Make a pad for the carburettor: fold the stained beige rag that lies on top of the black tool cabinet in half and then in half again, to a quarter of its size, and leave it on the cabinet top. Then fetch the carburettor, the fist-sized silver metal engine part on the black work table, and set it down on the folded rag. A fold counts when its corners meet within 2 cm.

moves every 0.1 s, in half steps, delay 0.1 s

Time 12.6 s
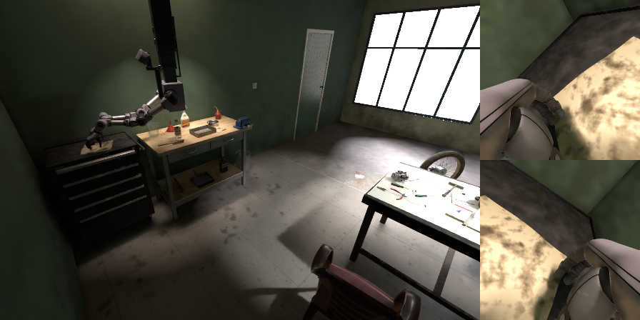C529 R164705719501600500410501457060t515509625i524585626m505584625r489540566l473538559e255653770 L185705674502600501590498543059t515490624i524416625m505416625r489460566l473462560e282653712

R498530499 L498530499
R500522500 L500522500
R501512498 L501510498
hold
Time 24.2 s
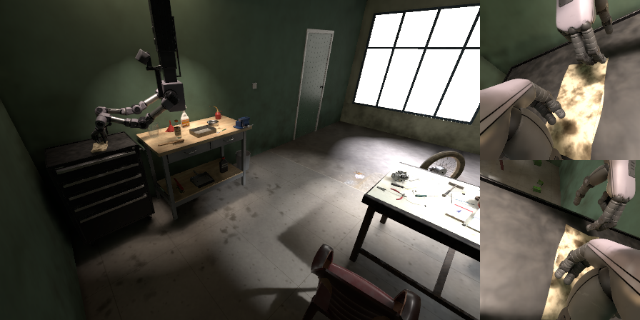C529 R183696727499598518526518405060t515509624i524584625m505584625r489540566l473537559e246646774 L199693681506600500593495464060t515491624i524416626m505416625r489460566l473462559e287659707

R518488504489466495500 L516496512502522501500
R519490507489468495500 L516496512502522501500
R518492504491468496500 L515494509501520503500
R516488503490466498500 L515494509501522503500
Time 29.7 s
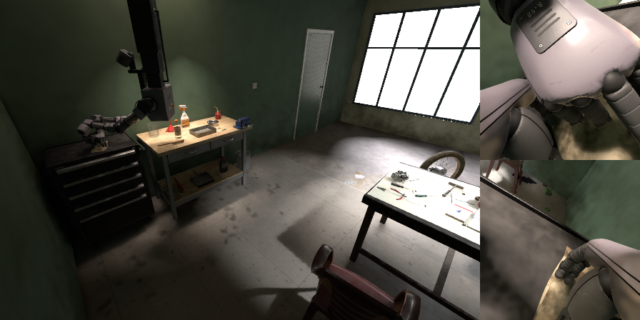C529 R188709703500600500544501410059t515510624i524584625m505584625r489540566l473537559e253655732 L169709694500600500543500410057t515489624i524417626m505417625r489460566l473462559e256655669

Rt500505500i499495500m500495500 Lt500496500i500505500m500505500
Rt500504500i500495500m500496500 L504506498t500496500i500505500m500505500
Rt500504500i500495500m500496500 Lm500505500
Rt500504500i500495500m500496500 Lt500496500i500505500m500505500
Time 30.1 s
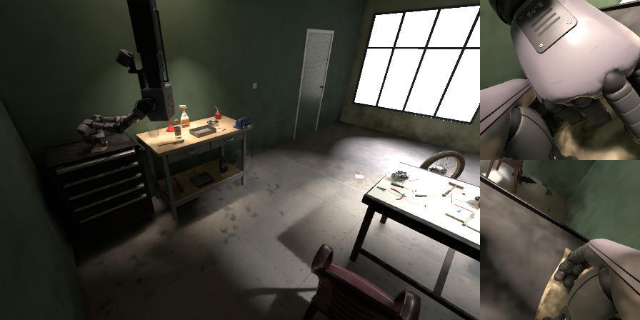C529 R188709703499600501544501410048t515515624i523578625m505578625r489540566l473537559e253655732 L168709694500600500543500410046t515484625i523422626m505423625r489460566l473462559e256655669

Rt500504500i500495500m500496500 Lt500496500i500505500m500505500
Rt500504500m500496500 Lt500496500i500505500m500505500
Rt500504500i500496500m500496500 Lt500495500i499505500m500505500
Rt501504500i500496500m500496500 Lt500495500i499505500m500505500
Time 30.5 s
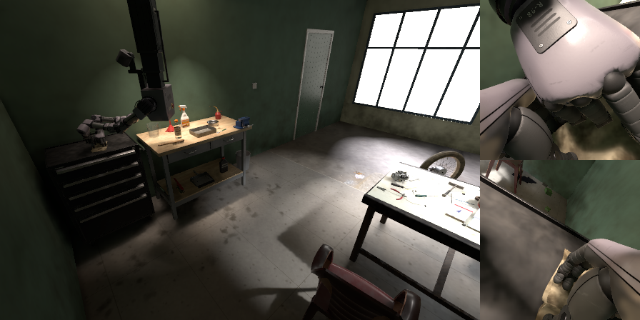C529 R188709703499600501544501410040t514519624i523574625m505574625r489540566l473537559e253655732 L168709694500600500543500410037t515480625i523426625m505429625r489460566l473462559e256655669

Rt501504500i500496500m500496500 Lt500495500i499505500m500505500
Rt501504500i500496500m500496500 Lt500494500i499506500m500505500
Rt500504500i500496500m500496500 Lt500494500i499506500m500505500
Rt500504500m500496500 Lt500494500i499506500m500505500
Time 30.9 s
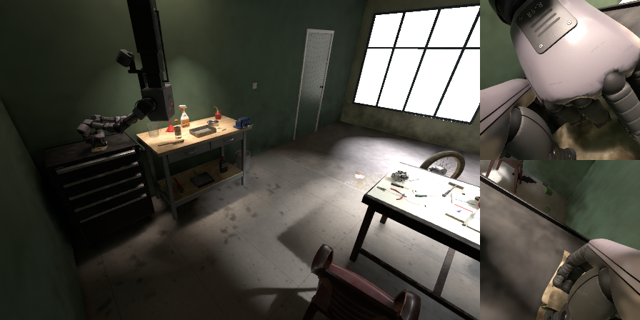C529 R188709703499600501544501410032t515522624i523570625m505569625r489540566l473537559e253655732 L168709694500600499543499410025t515474625i522432626m505435625r489460566l473462559e256655669

Rt501504500i500497500m500496500 Lt500494500i499506500m500505500
Rt501505500i500497501m500496501 Lt500494500i499506500m500505500
Rt501505500i500497501m500496501 Lt500493500i499506500m500505500
Rt501505500i500496500m500495500 Lt500493499i499507499m500505500
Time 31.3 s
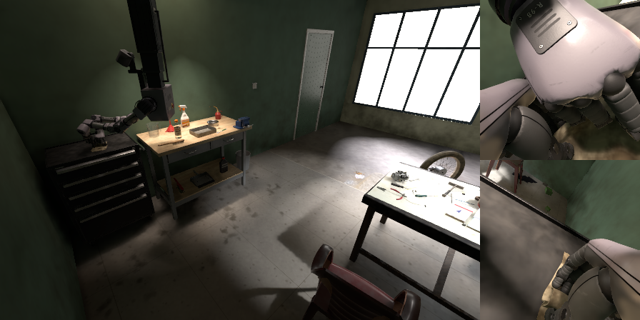C529 R188709703499600501544501410024t514526624i522566625m505565625r489540566l473537559e253655732 L168709694500600499543499410013t515468625i522439626m505441625r489460566l473462559e256655669

Rt501505500i499494500m500494500 Lt500492499i499507499m500505500
Rt501506500i499494500m500494500 Lt500492499i499506500m500505500
Rt501507500i499495500m500494500 Lt500497499i499506500m500506500
Rt501507499i499493499m500494499 Li499507499m500501499
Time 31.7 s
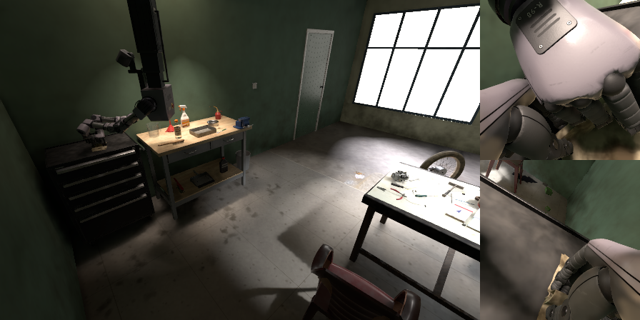C529 R188709703499600501544501410016t514529625i522561626m505559626r489540566l473537559e253655732 L168709694500600499543499410006t515465626i521444626m505445626r489460566l473462559e256655669

Rt501506499i499493499m500494499 Li499508498
Rt501502500i499494500m500494500 Lt501488497i500504498m500504498r500500499l500500499
Rt501500500i500495500m500495500 Lt501486497i500504498r500500497l500500497
Ri499495500m500495500 Lt501487497
